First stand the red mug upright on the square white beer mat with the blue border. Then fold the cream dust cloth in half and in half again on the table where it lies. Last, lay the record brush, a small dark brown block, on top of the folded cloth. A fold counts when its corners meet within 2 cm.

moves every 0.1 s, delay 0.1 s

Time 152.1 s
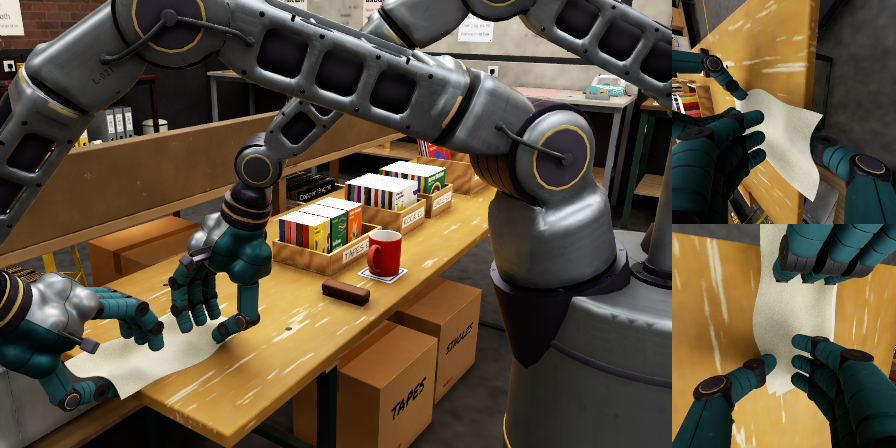C519 R443637495468594514423466554024t500473732i537525735m500525734r463525735e557485467 L411637462539571558461570441064t500548732i537455735m500455734r463455735e458496413

L501498500
L501498499t500495500i500505500m500505500r500506500
L500499498
L500500496t500495500i500505500m500505500r500506500
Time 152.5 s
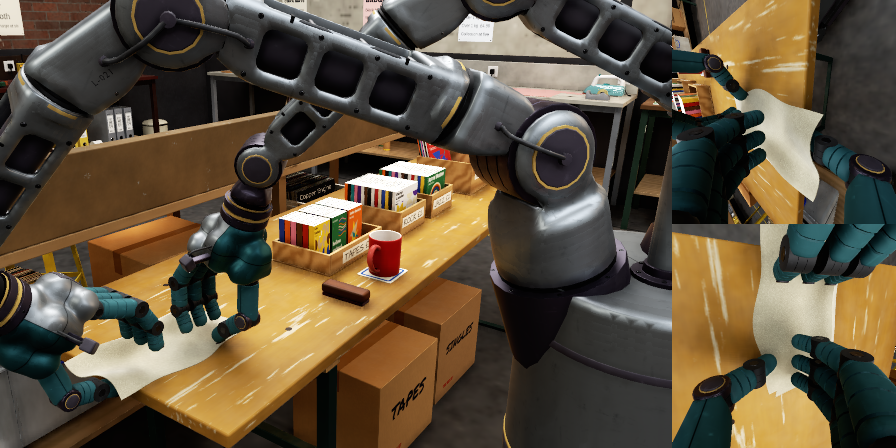C519 R443637495468594514423466554024t500473732i537525735m500525734r463525735e557485467 L411637462539571559461570441062t500547732i537456735m500456734r463456735e458497413

L499500496t500495500i500505500m500505500r500506500
L499500496t500495500i500505500m500505500r500506500
L499500497t500495500i500505500m500505500r500506500
L500500497t500495500i500505500m500505500r500506500
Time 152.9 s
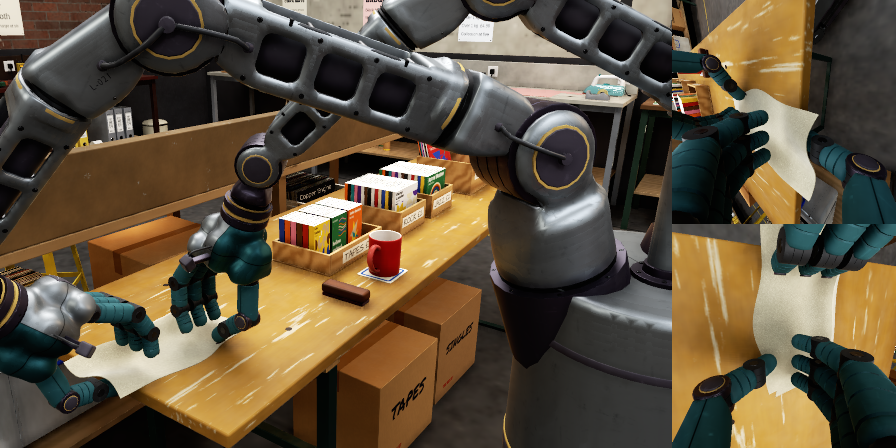C519 R443637495468594514423466554024t500473732i537525735m500525734r463525735e557485467 L410638461539571559461570441049t500540732i537463735m500463734r463465735e458498413

L499500497t500495500i500505500m500505500r500506500
L499499496t500495500i500505500m500505500r500506500
Rt500498501 L499499496t500495500i500505500m500505500r500506500
L500500497t500495500i500505500m500505500r500506500
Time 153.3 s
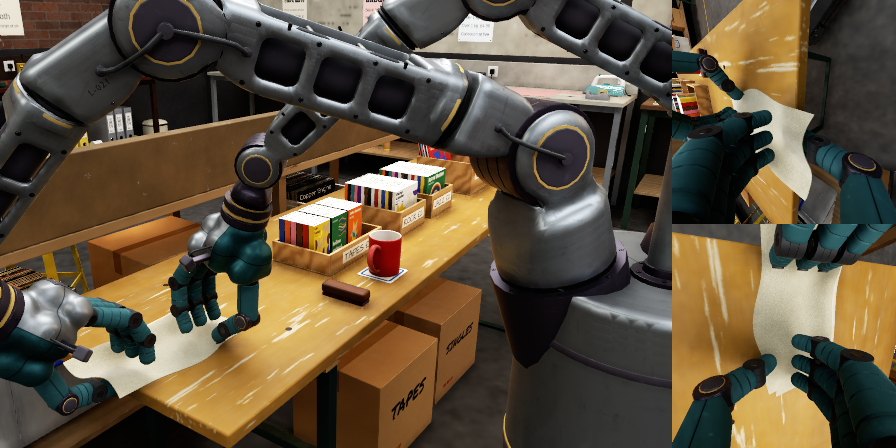C519 R443637495468594514423466554024t500473732i537525735m500525734r463525735e557485467 L410638460539571559461571441037t500535732i537469735m500469734r463472735e457500412

L500500497t500495500i500505500m500505500r500506500
Rt500498500 L499500497t500495500i500505500m500505500r500506500
L499500496t500495500i500505500m500505500r500506500
L499500497t500495500i500505500m500505500r500506500
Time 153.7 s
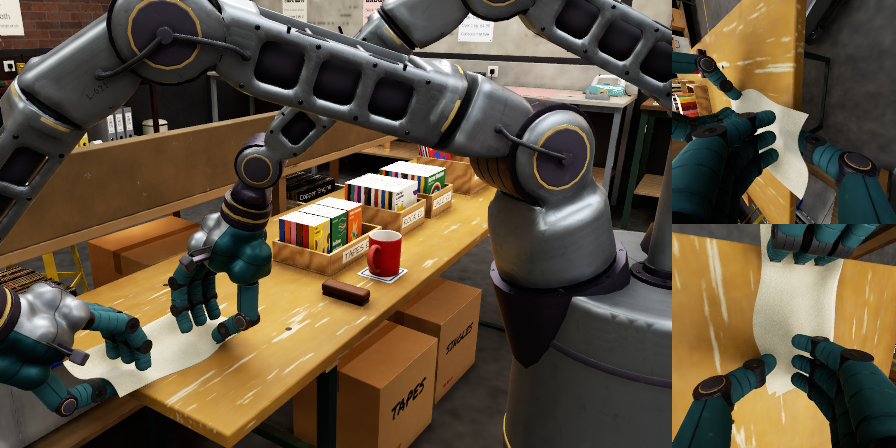C519 R443637495468594514423466554024t500472732i537525735m500525734r463525735e557485467 L409639459539571559461571441025t500529732i537475735m500475734r463479735e457501412

Lt500495500i500505500m500505500r500506500
Lt500495500i500505500m500505500r500506500
Lt500495500i500505500m500505500r500506500
Lt500495500i500505500m500505500r500506500
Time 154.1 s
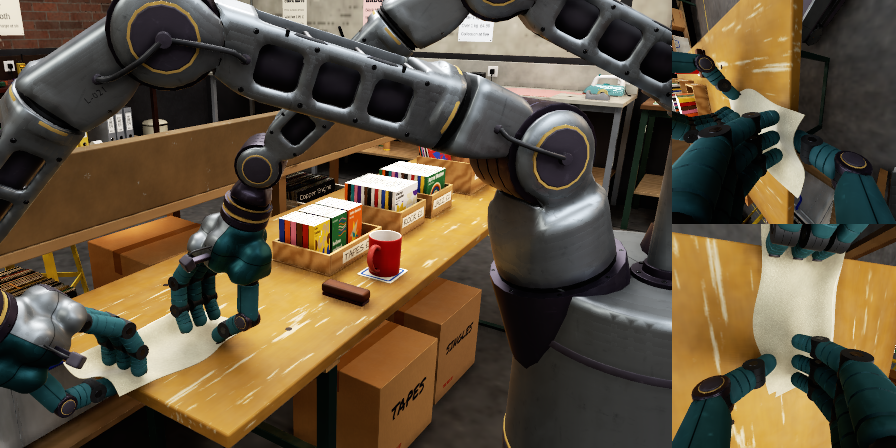C519 R443637495468594514423466554024t500472732i537525735m500525734r463525735e557485467 L408640458539571559461571441014t500523732i537481735m500481734r463486735e457502411

Rt500499501 Lt500495500i500505500m500505500r500506499
Lt500495500i500505500m500505500r500505499
Lt500495500i500505500m500505500
Lt500495500i500506500m500506500
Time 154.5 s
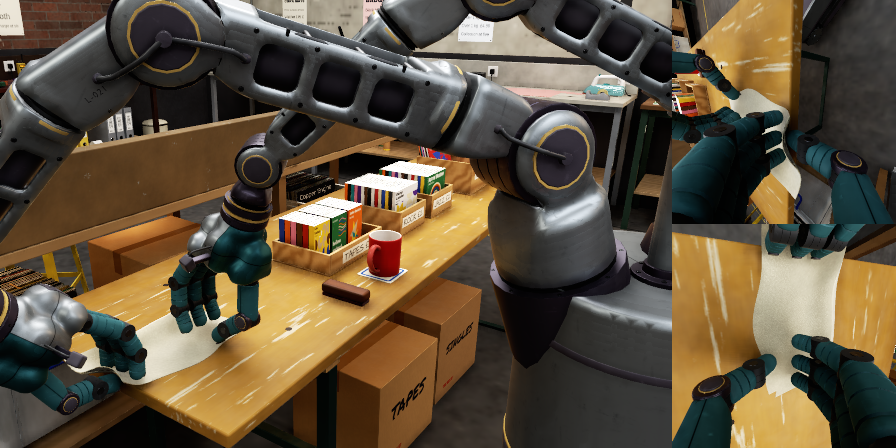C519 R443637495468594514423466554024t500473732i537525735m500525734r463525735e557485467 L408640458539571559461571441004t500518732i537487735m500486735r463492735e457501411

Lt500498499i500506499m500507499
Lt500497499i500501500m500503499r500502500
Lt500491496i500502498m500506497r500505498
Lt500486495i500504498m500508497r500508497
Lt500483493i500506497m500510496r500509496
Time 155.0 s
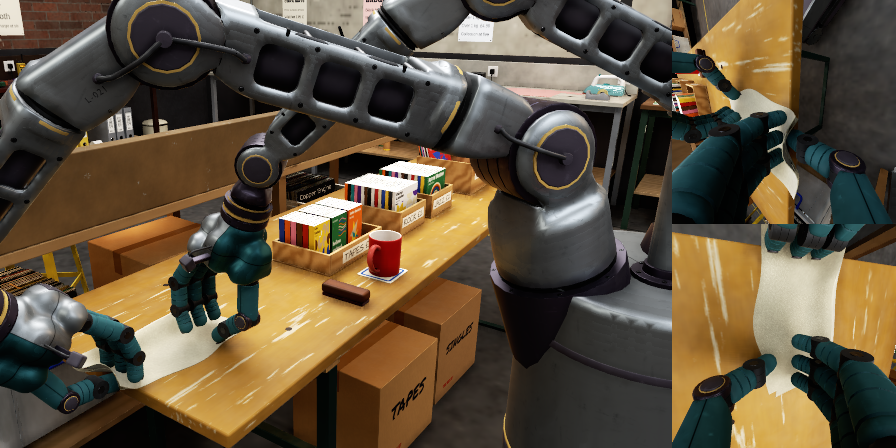C519 R443637495468594514423466554024t500473732i537525735m500525734r463525735e557485467 L408639458539571559461571441001t500517733i537492734m500488736r463492735e457501411

hold
hold
hold
R501487500t500498501 L502495500498500502500
R502474500 L503490502496500503500
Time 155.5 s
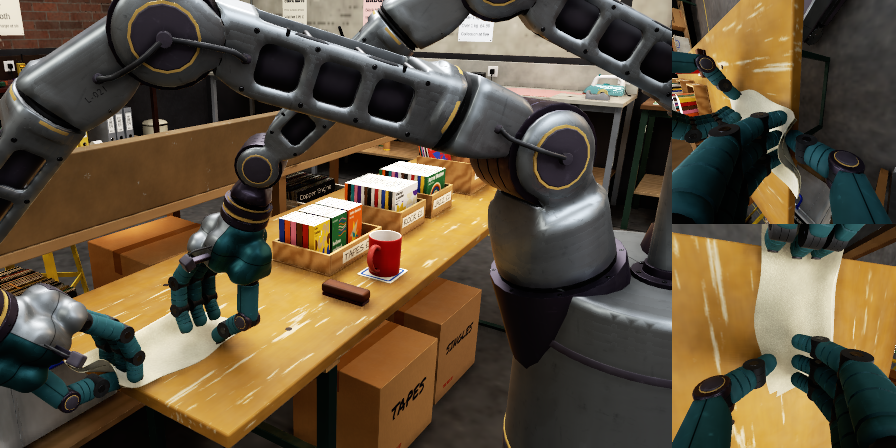C519 R443637495468594514423466554024t500473732i537525735m500525734r463525735e557485467 L408639458539571559461571441001t500516733i537493734m500487736r463493735e457501411

R507459504496499502500t500499500 L505482504493500505500
R515455510492499503500t500501500 L506477506490500506500
R527461523489500505500t500501499 L507473509488500508500
R538472530487499505500e537471567 L508473511487500508500
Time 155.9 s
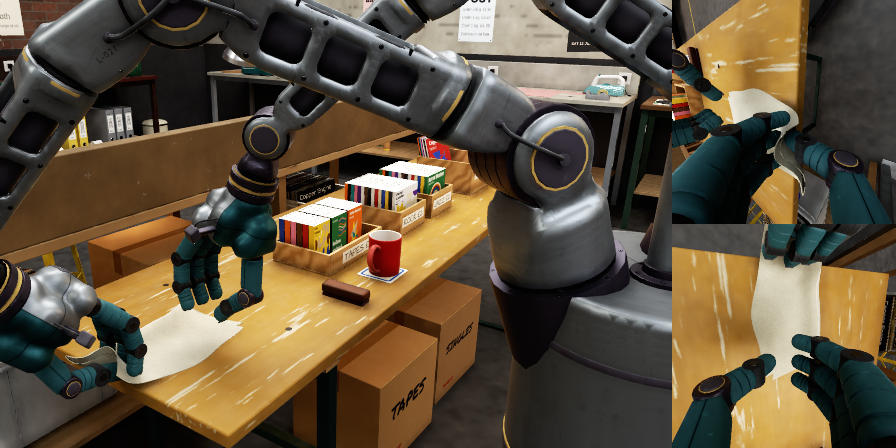C519 R445623496465593509424466555025t500471732i537525735m500525734r463525735e564474473 L410634460534578553457563435000t500515732i537498732m500486736r463498733e461489416

R545483534485499505500e540479573 L508474511486501508500
R545486534485499506500e543487575 L508475512486501508500
R544489534485499505500e545495574 L509477513487501508500
R544489533485499505500e546500571 L511478515487501508500
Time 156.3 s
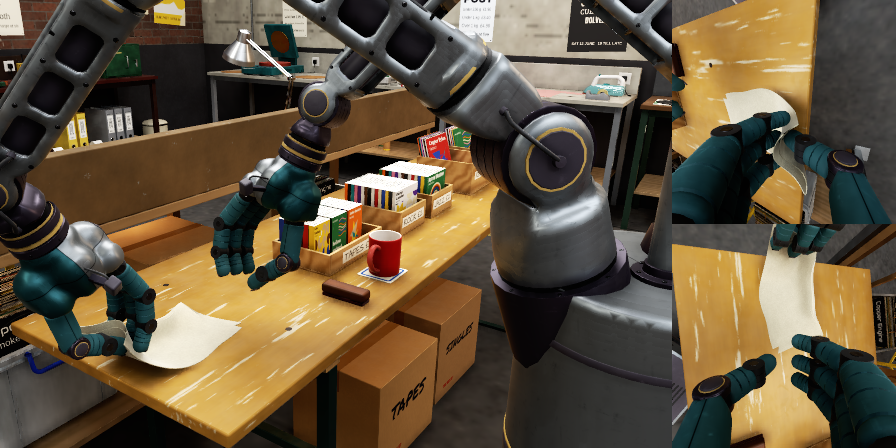C519 R461615509457590493426469560024t500472732i537525735m500525734r463525735e582461500 L412625464524590537451544425000t500514732i537498732m500486736r463499732e472468426

R544489533485499505500e547505567 L512480516487500508500
R545489534485498505500e548508561 L513481518487500509500
R544489533486498505500e547512555 L514484518487501508500
R540489530486499505500e546516552 L514486520486501508500
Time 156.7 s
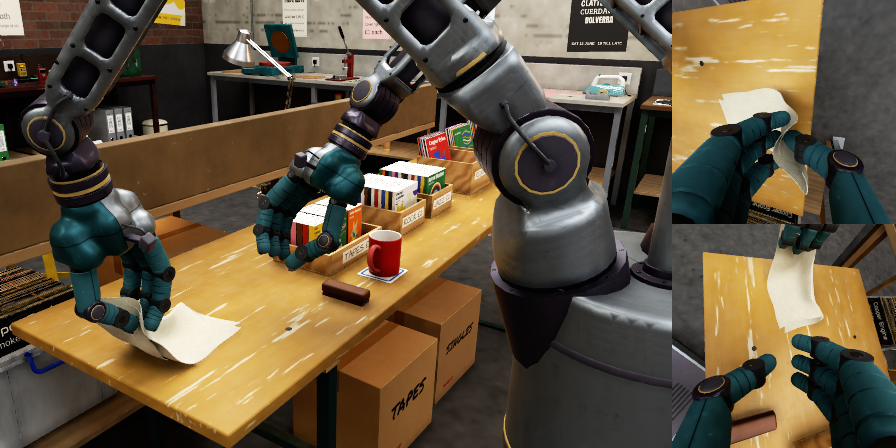C519 R479610522450583477428475564024t500472732i537525735m500525734r463525735e603460526 L417618470512597519447523419000t500514732i537498731m500486736r463499732e484454436

R529493522490499504500e533515537 L515489522486500508500
R514497510494499502500 L516492523487500508500
L516494522488501507500
L515496522488501507500
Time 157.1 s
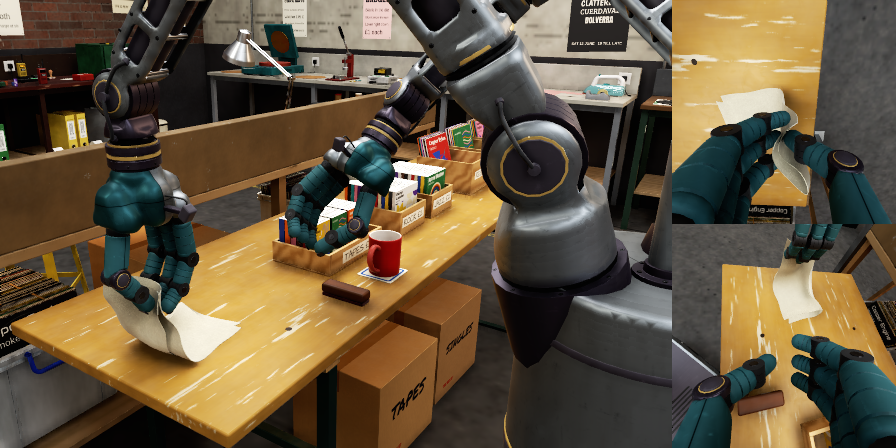C519 R491607531445576465428479567024t500472732i537525735m500525734r463525735e618464541 L422614478500600500445500416000t500514732i537498731m500486736r463500732e493446446

L515497522489500507500
L514498520490500506500
L510498513493500504500
hold
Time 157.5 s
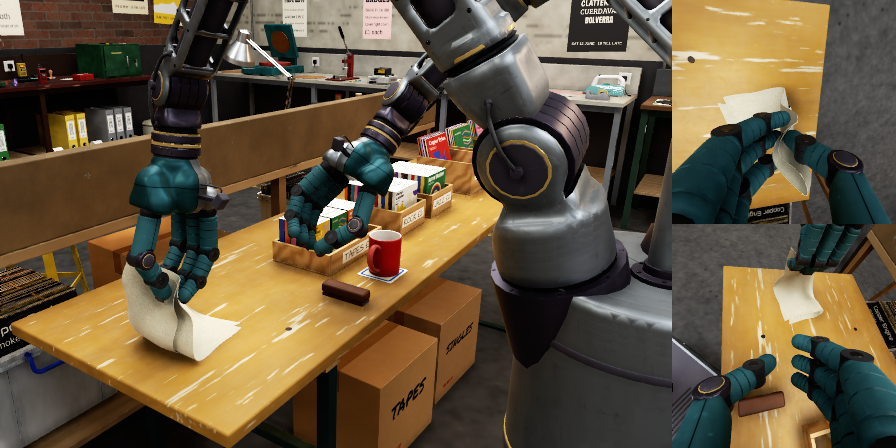C519 R491607531446576464428480567024t500472732i537525735m500525734r463525735e618465541 L427613487490598485446482418000t500514732i537498731m500486736r463500732e496444455

R501498499
hold
hold
R501499499
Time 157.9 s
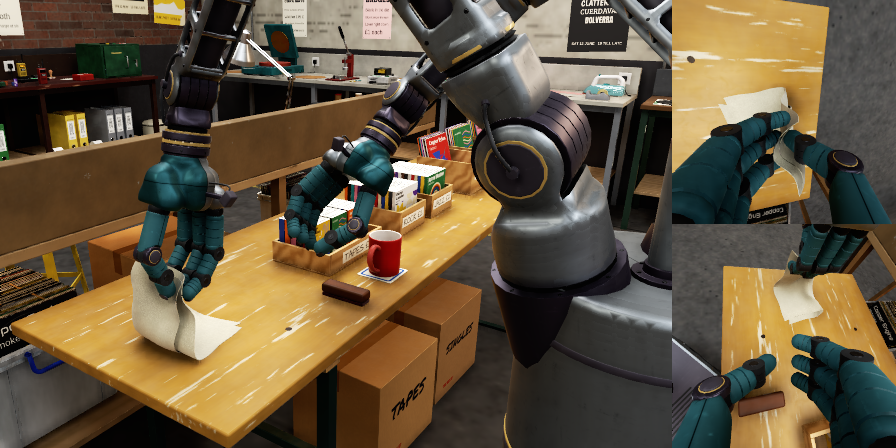C519 R491607531446576465428480567024t500472732i537525735m500525734r463525735e618464541 L428613488488598483446479418000t500514732i537498731m500486736r463500732e496444457

R496503493499500501500 L501498499502500499500
R489507485497500502500 L501498498503500498500
R482512477495500503500 L500498498504500497500
R477514473495500504500 L500498499504500497500
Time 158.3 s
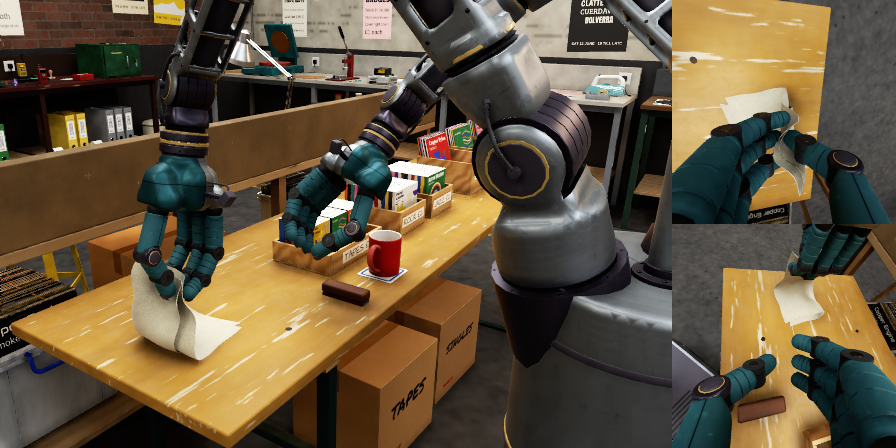C519 R489609528445575463428480567024t500472732i537525735m500525734r463525735e616467543 L428613488490598485446481418000t500514732i537498731m500486736r463500732e496444455

R474517469494500504500 L500498498504500497500
R472518466493500505500 L501498498504500498500
R471519464492500506500 L501498498505500498500
R471519465493501506500 L501497498505500497500
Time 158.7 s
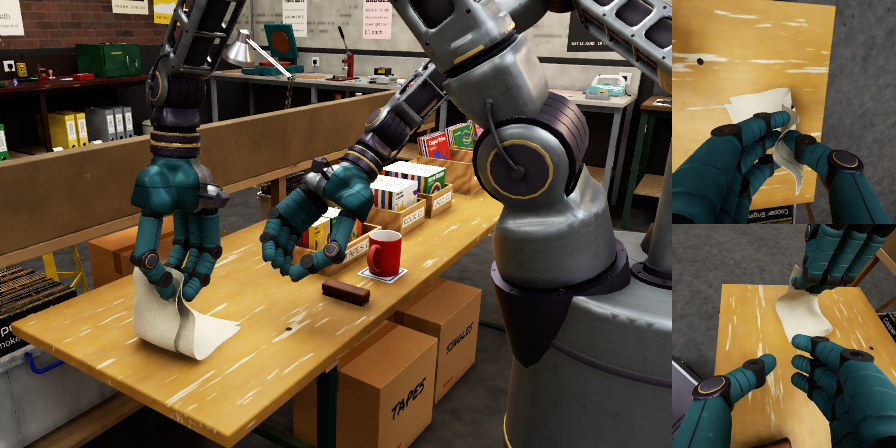C519 R477617515442569456428483568024t500472732i537525735m500525734r463525735e609480549 L428614488494599490445488417000t500514732i537498731m500486736r463500732e496444453

R472518465494501505500 L500497498504500497500
R472518466495501505500 L500498498504500497500
R474517469
R478515474499501502500
